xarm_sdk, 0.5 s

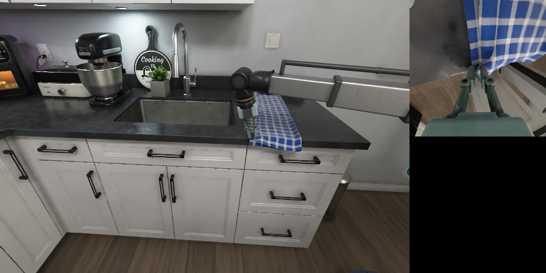R 358 645 937, -1 -29 -96, -10 -95 29, 11. Base. Camera -341 804 1314, 87 5 -50, 6 -100 1
arm.set_servo_cartesian([357.7, 645.3, 936.5, 163.2, -1.0, -5.5])
arm.set_gripper_position(99)
base.move(0.0, 0.0, 0.0)

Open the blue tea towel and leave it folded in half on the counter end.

arm.set_servo_cartesian([359.7, 664.1, 936.3, 181.6, -1.3, -5.8])
arm.set_gripper_position(409)
base.move(0.0, -0.1, 0.0)
